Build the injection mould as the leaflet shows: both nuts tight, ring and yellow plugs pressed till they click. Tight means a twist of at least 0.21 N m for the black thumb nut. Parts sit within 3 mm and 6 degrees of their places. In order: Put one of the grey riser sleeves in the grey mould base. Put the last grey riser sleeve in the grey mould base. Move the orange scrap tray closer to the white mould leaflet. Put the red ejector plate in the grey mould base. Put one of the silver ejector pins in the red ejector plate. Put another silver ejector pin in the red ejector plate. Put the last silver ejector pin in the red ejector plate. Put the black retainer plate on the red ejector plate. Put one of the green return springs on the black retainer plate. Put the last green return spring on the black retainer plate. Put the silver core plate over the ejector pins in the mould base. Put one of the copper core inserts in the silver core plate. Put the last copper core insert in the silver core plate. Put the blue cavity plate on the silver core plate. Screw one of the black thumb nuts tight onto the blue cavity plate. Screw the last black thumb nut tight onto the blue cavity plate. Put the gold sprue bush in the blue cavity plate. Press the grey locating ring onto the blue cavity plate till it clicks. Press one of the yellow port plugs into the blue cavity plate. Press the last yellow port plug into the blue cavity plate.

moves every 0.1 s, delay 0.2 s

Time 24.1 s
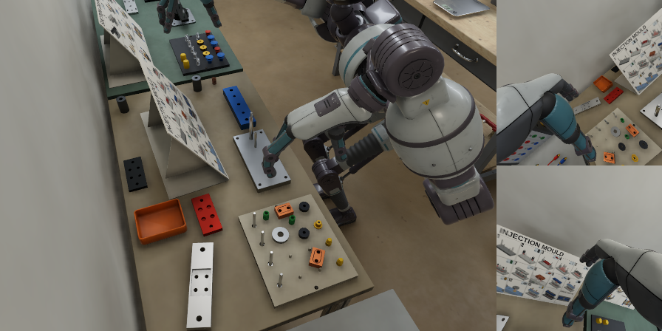C550 R458630490501600500402501483119t521487652i530630654m506630655e470630594 L527631365501600500599499517119t521514652i530370654m506370654e618668371

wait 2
R500501500 L500501500
Re500498502 Le501500500
Re500496503 Le501499500
Re500494504 Le502498500
Re500495504 Le502499501
R499502500e500494504 Le502499501
Re500493504 L499501500e502498502
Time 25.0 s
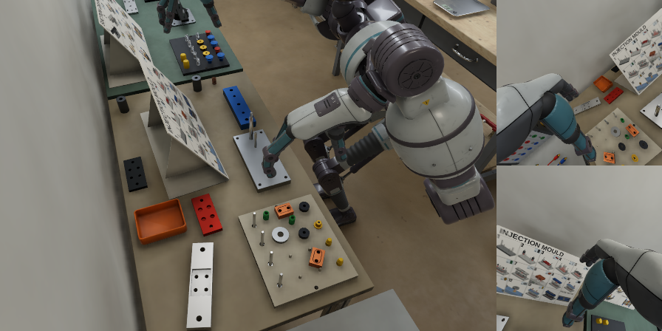C550 R458630490501600500401501483119t521487652i530630654m506630655e470628596 L527631365501600500599499517119t521514652i530370654m506370654e619667371

Re500492505 Le503499502
Re501491505 Le503498502
Re501493504 Le502499502
Re500494504 L500501500e502499502
Re501492504 Le502498503
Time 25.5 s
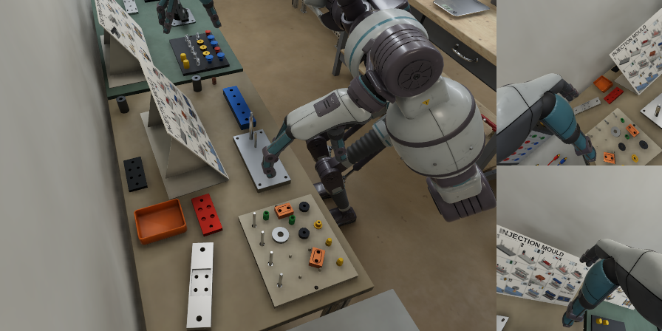C550 R458631490501600500402501483119t521487652i530630654m506630655e471624598 L527632365501600500599499517119t521514652i530370654m506370654e620667372

Re501491505 Le502498503
Re501491504 Le501498503
Re501492504 Le501499503
Re501492504 Le501498503
R500500500e501492504 Le502498504
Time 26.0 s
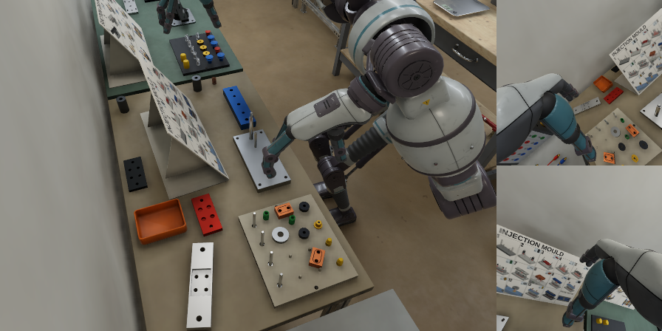C550 R458630490501600500401501483119t521487652i530630654m506630655e471620600 L527632365501600500599499517119t521514652i530370654m506370654e621666373

R500499500e502490504 L500499500e502497505
R500499500e502487505 Le502496505
Re502489505 Le502498505
R500500500e502493504 Le501498504
R500499500e501496503
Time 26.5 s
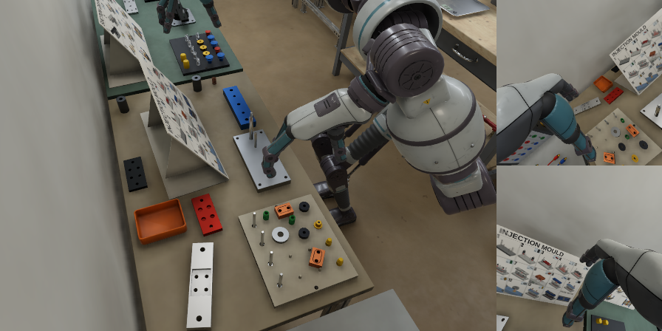C550 R458630490501600501401501483119t521487652i530630654m506630655e472614602 L527631365501600500599499517119t521514652i530370654m506370654e622665376

Re501496500 L500499500
hold
hold
L500500500
hold
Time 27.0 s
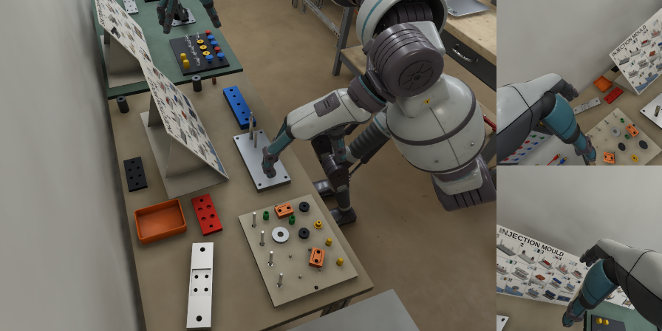C550 R458630490501600500401501483119t521487652i530630654m506630655e472613603 L527631365501600500599499517119t521514652i530370654m506370654e623664377

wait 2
B499502500
B496507500
B493514501
B489521501
B485528502
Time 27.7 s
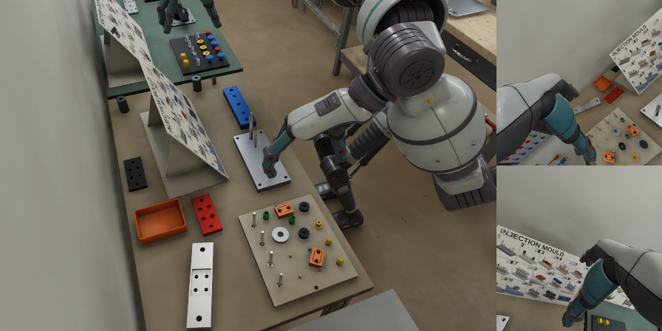C550 R459630488501600500401501483119t521487652i530630654m506630655e474613601 L528631364501600499599499517119t521514652i530370654m506370654e624664374

B483533502
B481536502
B481537501
B481536501
B482534502
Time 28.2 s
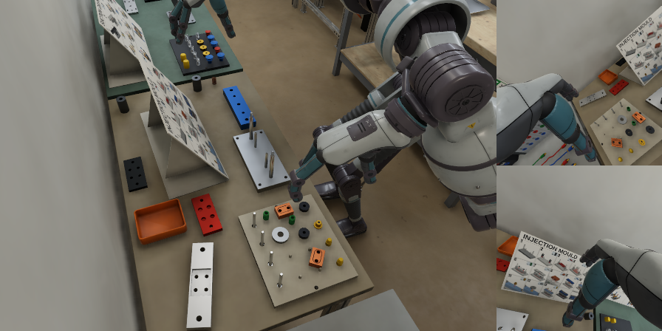C550 R471630472501600500402501482119t521487652i530630654m506630655e485613585 L541631348501600500598499518119t521514652i530370654m506370654e636664360

B484531502
B486526501
B489520501
B493513501
hold
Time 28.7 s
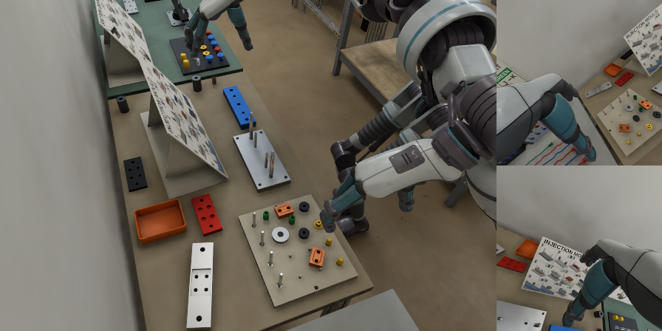C550 R482630458501600501402501482119t521487652i530630654m506630655e495613572 L553632334501600500598499518119t521514652i530370654m506370654e647664347

hold
hold
hold
hold
hold
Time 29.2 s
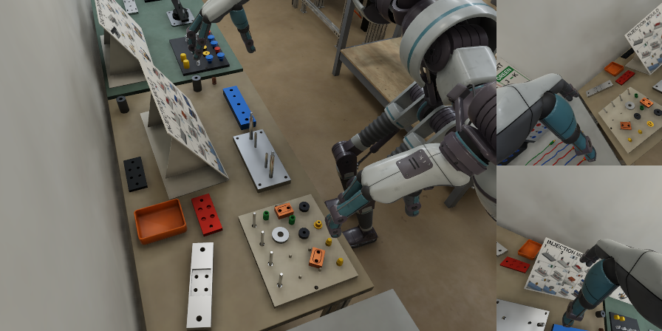C550 R482630458501600500402501482119t521487652i530630654m506630655e495613570 L553631334501600499598499518119t521514652i530370654m506370654e648664346

hold
hold
hold
hold
hold
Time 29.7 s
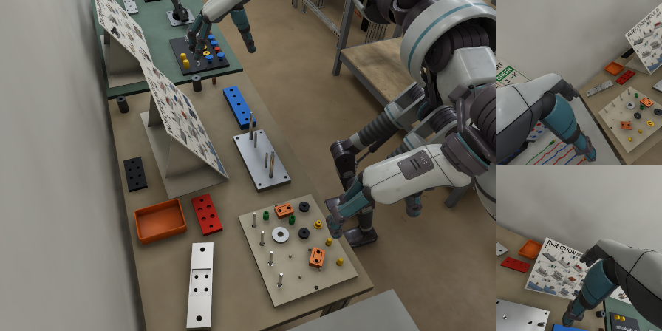C550 R483630457501600500402501482119t521487652i530630654m506630655e496613570 L553631334501600500598499518119t521514652i530370654m506370654e649664346

Ri502500500m501500500
Ri503500500m502500500
Ri503500500m503500500
hold
hold
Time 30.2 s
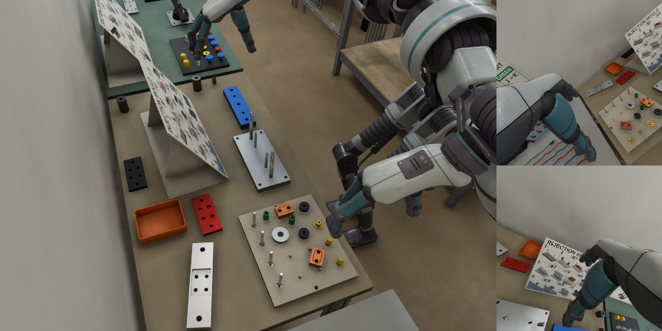C550 R483630457501600500402501482119t521486652i533629654m508630655e496613570 L553631334501600500598499518119t521514652i530370654m506370654e649664346

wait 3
Lt522489503i501491497m500496500
Lt559453496i503475488m500480496
Lt574416475i505464478m500462488
Lt549392450i507460469m500451477
Lt498399443i505475477m501466480
Lt475435460m501481485
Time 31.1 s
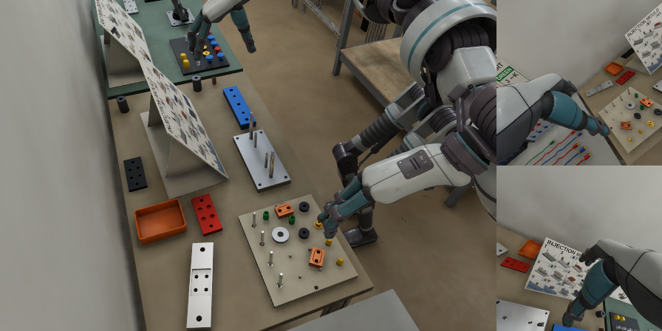C550 R483630457501600500402501482119t521486652i533629654m509630655e495613570 L553631334501600500598499518095t591457642i534342638m506342648e648664346

Lt481474485i501500500m500492492
Lt491496500i501507507m500506505
Lt494509512i502519517m500564527
Lt485517518i503523519m501623502
Lt474523519i502529519m501621451
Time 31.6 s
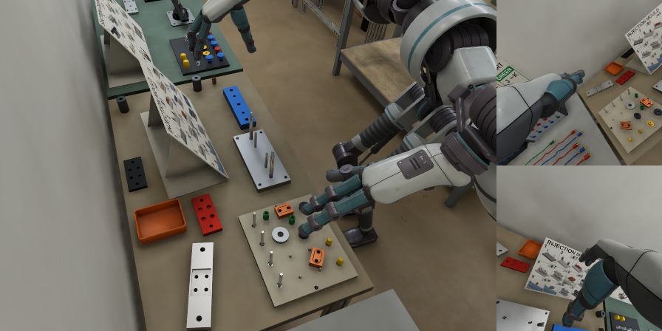C550 R483630457501600500402501482119t521486652i533629654m509630655e495613570 L553631334501600500598499518034t578377596i538328626m506318633e648664346

Lt472519512i501519512m501574430
Lt481508503i500512506
Lt491505501i500507503m500502484
Lt499504501m500500492
R499502502t500501500i500496501m500498500 L499502501m500499494
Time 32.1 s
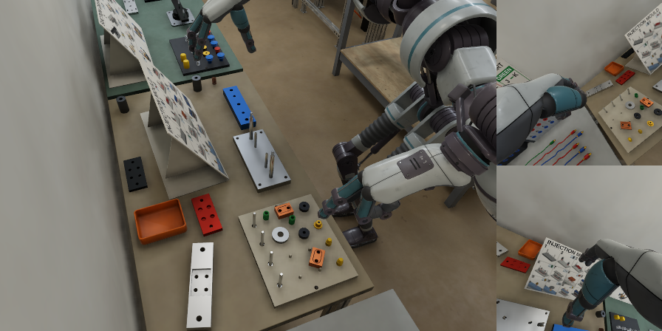C550 R483630457501600500402501482119t521486652i533629654m509630655e495613570 L553631334501600500598499518000t545400616i540360648m508451587e649664346

R496508510500498500500t500505501i500492501m500495500e503493518 L497511508500504500500t500502501e508503502
R491517521500497500500t500508501i501489501m500492500e506484537 L495523517500507500500t500501500e512510505
R485525534500495500500t500510501i501489500m500490500e509489552 L492535527500511500500e510521508
R482532542500494500500t500511501i500490500m500489500e508509556 L490541532500514500500e504517507
R480536546499493500500t500511500i500490500m500489500e509524557 L488546535500516500500e503533513
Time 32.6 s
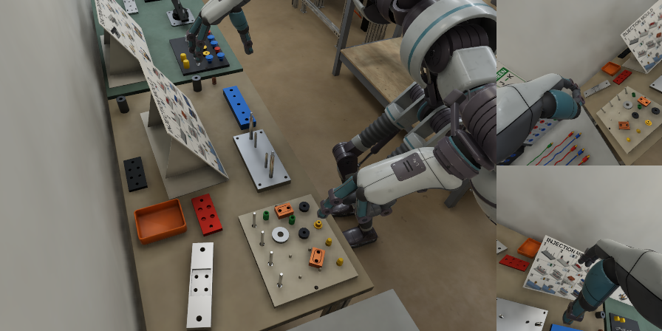C550 R480634462501600501402501479109t522493653i534619655m509624654e497609582 L552637338501600500599499512000t544404617i540363649m508450580e652668348

R479537545499493499500t500511500i500490500m500489500e511529555 L487547535500515500500
R479536545499493499500t500511500i500489500m500489500e513536551 L487548535501515501500
R480538545500494500500t500511500i500489500m500489500 L489549534501516500500
R481535545500494500500t500511500i500489500m500488500 L489547534501516500500
R481535545500493500500t500510500i500490500m500488500 L489547534501515500500
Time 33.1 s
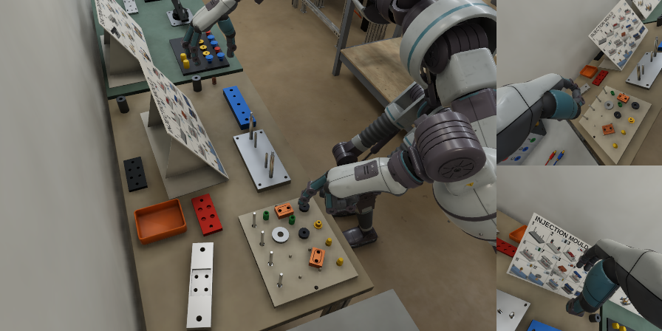C550 R471652484501600500406501467076t522509653i534603655m509607654e503624608 L546661355501600499599499486000t544404617i540363649m508450580e653683354

R481536545500493500500t500509500i500495500m500490500 L489545533501514500500
R480537545500494500500t500507500i500497500m500495500e525519543 L490542530500513500500
R480536544500494500500t500502500m500497500e526516540 L493532521500510500500
R480536544500493500500t500498500i500499500m500499500e527516538 L496522513501506500500
R481535544500493500500t500504499i500496499m500496499e527515535 L498511505
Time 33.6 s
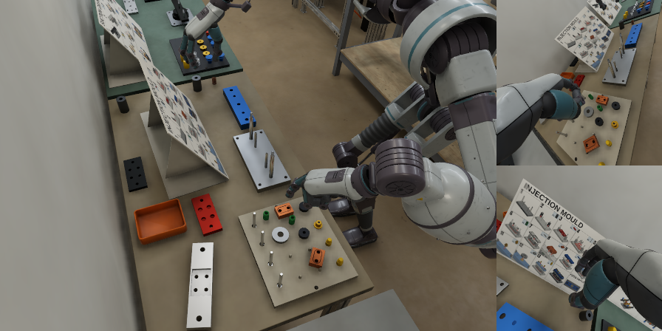C550 R461670507501600501410501457049t522523653i534592655m509593655e514635630 L541683371501600499592499462000t544404617i540363649m508450580e655693360

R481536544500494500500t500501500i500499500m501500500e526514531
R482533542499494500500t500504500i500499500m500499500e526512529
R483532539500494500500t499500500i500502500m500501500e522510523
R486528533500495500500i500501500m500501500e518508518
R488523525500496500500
